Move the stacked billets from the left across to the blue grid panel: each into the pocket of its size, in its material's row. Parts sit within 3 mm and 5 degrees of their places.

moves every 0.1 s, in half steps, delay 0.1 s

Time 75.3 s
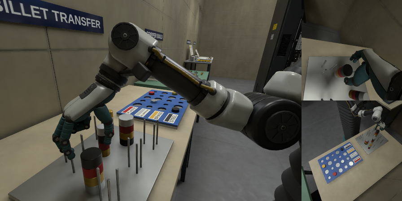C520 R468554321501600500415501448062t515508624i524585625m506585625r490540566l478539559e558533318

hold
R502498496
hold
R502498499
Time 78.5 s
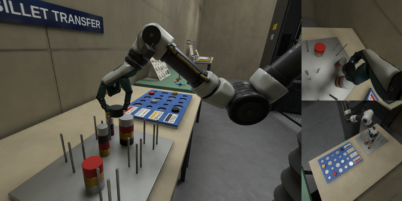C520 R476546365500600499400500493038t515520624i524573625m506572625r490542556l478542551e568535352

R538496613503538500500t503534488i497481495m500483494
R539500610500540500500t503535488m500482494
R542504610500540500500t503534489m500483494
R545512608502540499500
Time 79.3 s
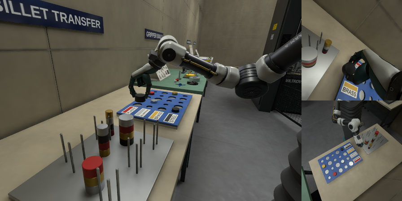C520 R494551409500600500411500545038t515520624i524573625m506572625r489543555l478542551e592525383

R557514600502540499500
R560514601502538499500
R560514598500538500500t503532490m500484495
R564514597501538502500
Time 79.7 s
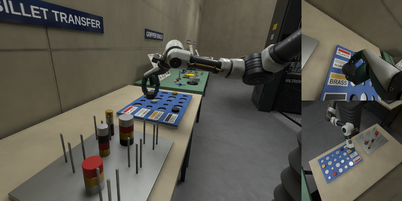C520 R505555430500600499426501567037t515520624i524573625m506572625r489543555l478542551e602516393

R568514594503540500500
R569516593502540499500
R572516594502540499500
R573514592500538500500
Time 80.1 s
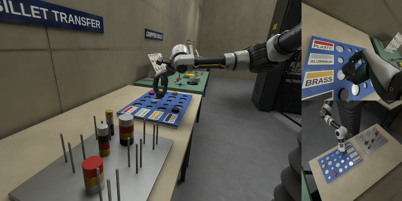C520 R519560449500600500447500585037t515520624i524573625m506572625r489543555l478542551e609506399

R575512588500538500500t502531491i497483496
R579514586500538500500
R580514585502538499500
R583514585502538499500
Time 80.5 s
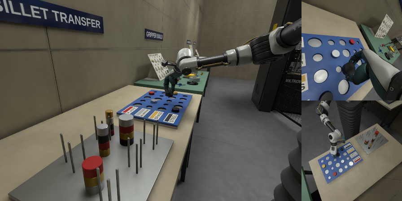C520 R534563467500600499470501596038t514520624i524573625m506572625r489543555l478542551e612500402

R583514582502538499500i498484496m500485495
R585518578503538500500t503531491
R583522572503536500500m500486495
R570526559502528499500
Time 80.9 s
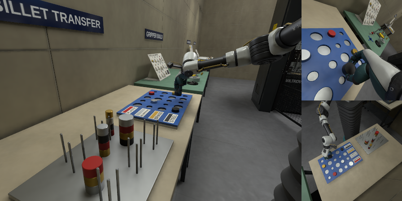C520 R551568483500600500496500600038t514520624i524573625m506572625r489543555l478542551e609502401

R552530540500520500500
R528526516502512499500
R510518500
R499506493502500499500
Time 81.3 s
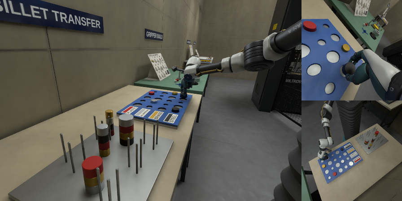C520 R558574489500600500506500600038t514520624i524573625m506572625r489543555l478542551e603508398

R501500494
R502496496
hold
hold
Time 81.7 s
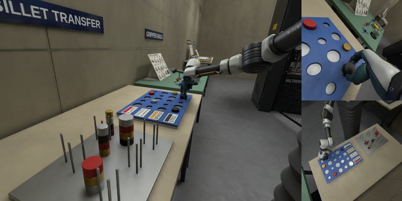C520 R558575489500600500506500600038t514520624i524573625m506572625r489543555l478542551e601509397

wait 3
R502490493
R503490490
R501490492
hold
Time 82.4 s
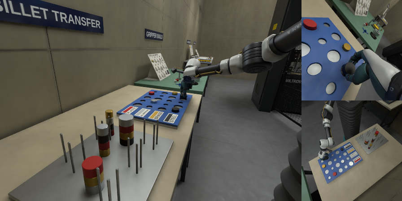C520 R558575489500600500505500600038t514520624i524573625m506572625r489543555l478542551e602508397

hold
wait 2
R503496495
R505498496
R505502496
